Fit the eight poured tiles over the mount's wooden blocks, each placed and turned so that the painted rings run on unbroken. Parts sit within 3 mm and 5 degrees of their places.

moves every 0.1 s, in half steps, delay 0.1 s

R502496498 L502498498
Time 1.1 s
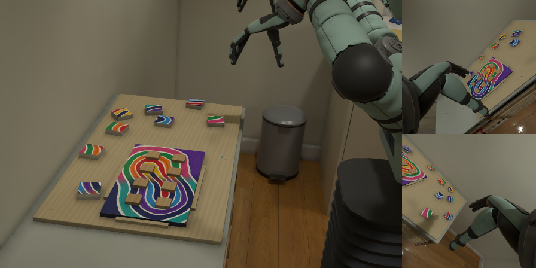C527 R547591626500600500401500513081t513490603i518589604m503589605e623583662 L537593520500600500599500487081t513510603i518411604m503410605e570570445

B502503502
B507510507
L500498494 B514520514
B520530521
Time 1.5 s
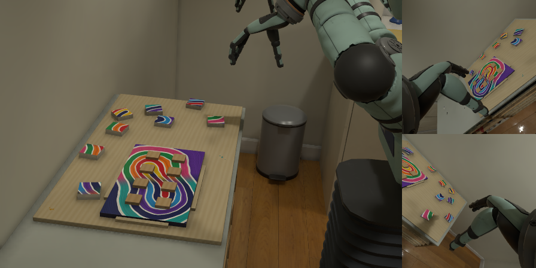C527 R545591623500600499401500512081t513490603i518589604m503589605e620582660 L536592517500600500599500488081t513510603i518411604m503410605e569570443

B525539527
B529545531
B532549534
R508496502 B534552536
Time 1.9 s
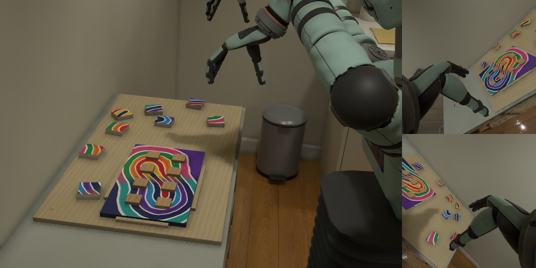C527 R522591594501600500400501503081t513490603i518589604m503589605e596582642 L523593488500600500600500497081t513510603i518411604m503410605e564571421

B534553536
B533551535
B530546532
B526540528
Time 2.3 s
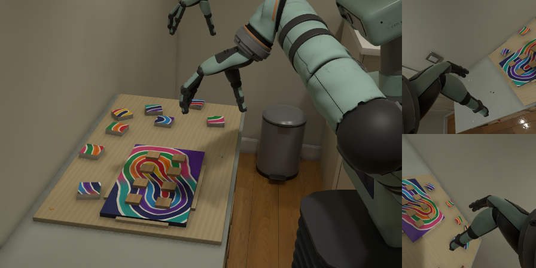C527 R499591559501600500400501492081t513490603i518589604m503589605e568583614 L511593453500600500600500508081t513510603i518411604m503410605e560570391

B522533523
B516524516
B509514509
hold
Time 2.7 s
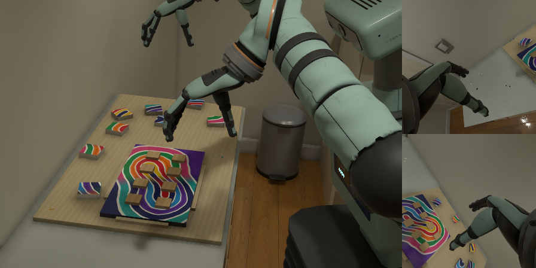C527 R488591536501600500401501486081t513490603i518589604m503589605e552583595 L507593432500600501599500514081t513510603i518411604m503410605e559570371

hold
hold
hold
hold
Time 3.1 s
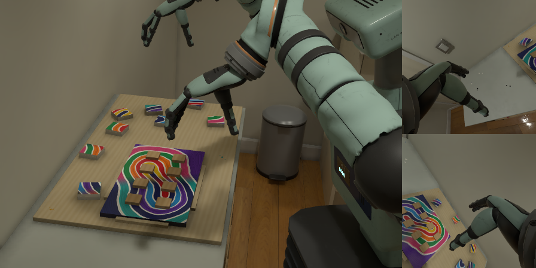C527 R488591538500600499401500486081t513490603i518589604m503589605e550583593 L507592434500600500599500514081t513510603i518411604m503410605e559570369

hold
hold
hold
R496512512500502500500t500501501i500499501m500498500
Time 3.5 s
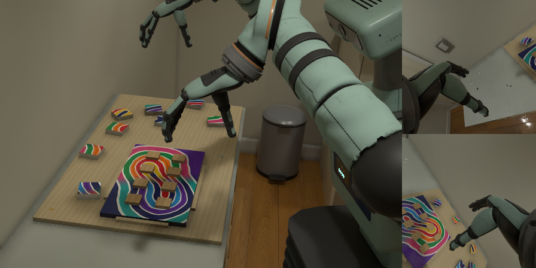C527 R488591537501600500401501486081t513490603i518589604m503589605e550583593 L507593432500600500599500514081t513510603i518411604m503410605e559570370

R486532524500506500500t500507501i500493501m500493500
R473556540500512500500t500505501i500494501m500499500
R461576557500516500500t500513503i500492502m500494500
R455588565500518500500t500503500i500504499m500498500
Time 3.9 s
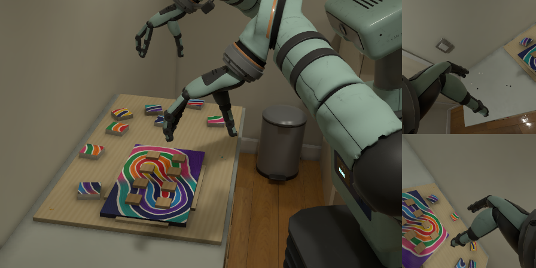C527 R483601544501600500400501492076t513495604i518580607m503586605e552585595 L507593433500600500599500514081t513510603i518411604m503410605e559570370

R453596567500518502500t500503500i500503498m500495500
R453598567500518502500m500496500
R451596569500520502500i500500499
R449594569502520502500t500502500i500499500m500499500
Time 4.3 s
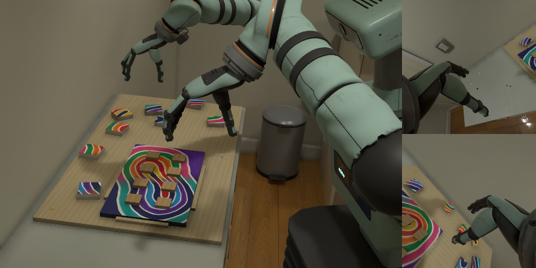C527 R472623559501600499400501506069t513499605i518582606m503581605e556591599 L507593433500600500599500514081t513510603i518411604m503410605e559570370

R447592569502520500500t500519500i500489501m500494500 L502498498
R447592571500520502500t500500499i500498500m500499500
R451594571500518502500t500506500i500496500m500497500
R457594565502516502500t500490499i500504499m500502500
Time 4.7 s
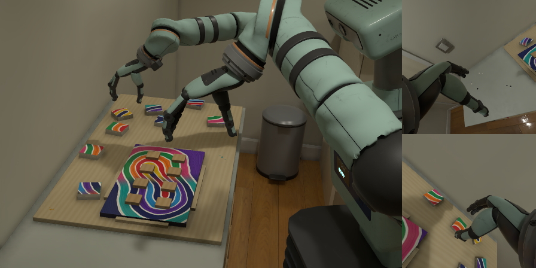C527 R459645575501600499402501521057t513507605i518576606m504577605e552596599 L507593433500600500599500514081t513510603i518411604m503410605e559570370

R463588555502516502500t500494500e462528487
R477568534502512502500
R490540514
R498518504
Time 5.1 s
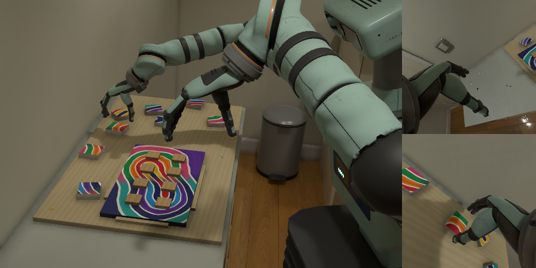C527 R452663585501600500405501530066t513500605i518579605m504579605e546602597 L506593433500600500599500514081t513510603i518411604m503410605e559570370

hold
hold
hold
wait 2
R504494498
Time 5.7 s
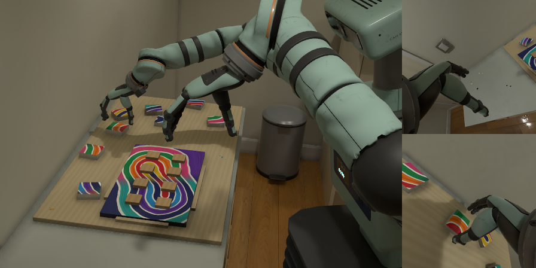C527 R452664586501600500405501530067t513500605i518579605m504579605e545603597 L507593433500600500599500514081t513510603i518411604m503410605e559570370

R504492496
hold
hold
R502510498500502500500
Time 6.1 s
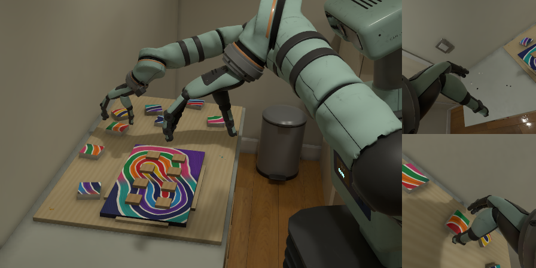C527 R452664585501600500405500530067t513500605i518579605m504579605e545603597 L507593433500600500599500514081t513510603i518411604m503410605e559570370

R502526498
R502528498
R502520496t500502500i500497500m500497500
R504510498t500507500i500491500m500492500
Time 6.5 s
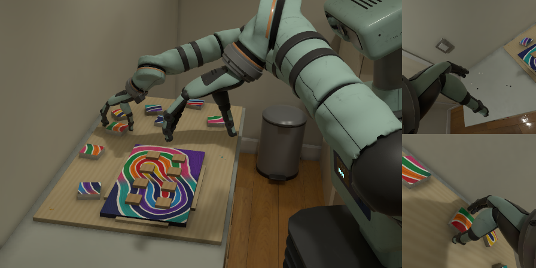C527 R452669585501600500405501531067t513500605i518579605m504579605e544604597 L507593433500600500599500514081t513510603i518411604m503410605e559570370

R504502498t500511500i500487500m500488500
R502498498t500510500m500489500
Rt500503500i500495500m500495500
Rt500505500i500496500
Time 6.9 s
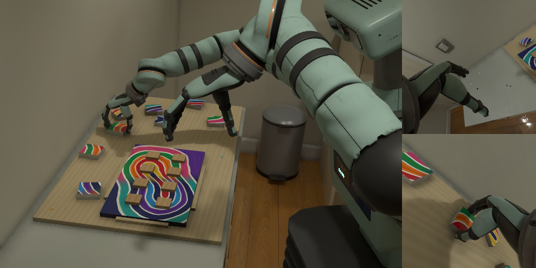C527 R452671585501600500405501531048t513508605i518568605m504568606e544605597 L507593433500600500599500514081t513510603i518411604m503410605e559570370

Rt501522496i500486498m500494498
R504488498t503538490i499476495m500488497
R504476498t504542486i499473492m500486496
R502464498i499472492m500484496
R502458500t503535489i500475493m500485496
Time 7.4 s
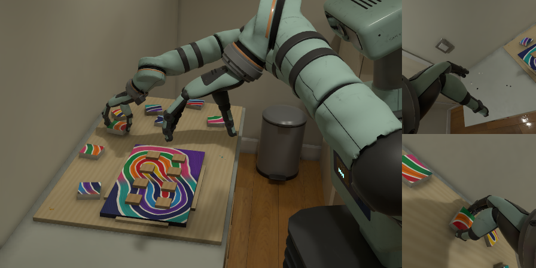C527 R452669585501600500405501531044t513511605i517567605m503567605e544604597 L507593433500600500599500514081t513510603i518411604m503410605e559570370

R502470500t502529492i500479495m501488497
Rt501522496i500484497m501491498
Rt500516498i500488499m501493499
Rt500512499i500491499m500494499
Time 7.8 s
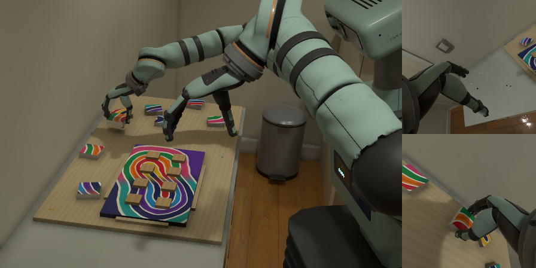C527 R452663585501600500405501531044t513510604i517566605m504567605e545603597 L507593433500600500599500514081t513510603i518411604m503410605e559570370

R504494498500502500500t500508500i500494500m500496500
R510484490500508500500t500507500i500495500m500497500
R518474480500518500500t500513499i500493499m500496500
R533474459500540500500t501520497i500488498m500494499
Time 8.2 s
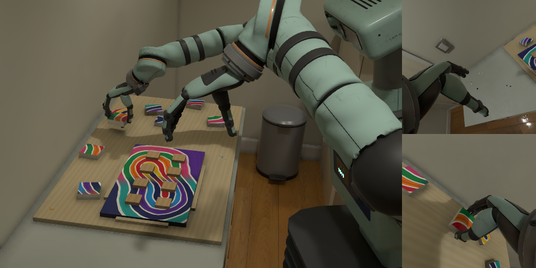C527 R453662584501600500407501536046t512508605i517566606m503567606e545602597 L507593433500600500599500514081t513510603i518411604m503410605e559570370

R545480439500560500500t502531493i500482496m500490497
R551486427500574500500t503534491i500479495m500488497
R555490419500582500500t502531493i499481495m500489497
R558492415502584498500t502527494i499483496m500490497
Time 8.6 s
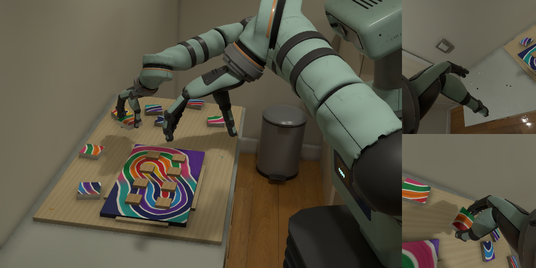C527 R463658571500600499434501575044t512510605i518566606m503567605e542600595 L507593433500600500599500514081t513510603i518411604m503410605e559570370

R561494417502584498500t502522496i499485497m500492498
R559498419500580498500t501518497i500489498m500494498e435480435
R557504425500574498500t501514498i500491499m500495499e443472433
R545510445502556496500t501512499i500493499m500496499e457482447
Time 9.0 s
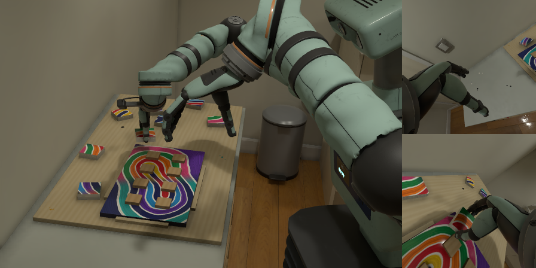C527 R476658553499600499490501599045t512509604i518566605m503566605e530597584 L507593433500600500599500514081t513510603i518411604m503410605e559570370

R529518465500536496500e471498465
R516518484500518498500t501517498i500490498m501494499
R508512496500506500500t501523497i500487498m501493499
R504506500t502525496i500485498m501492499
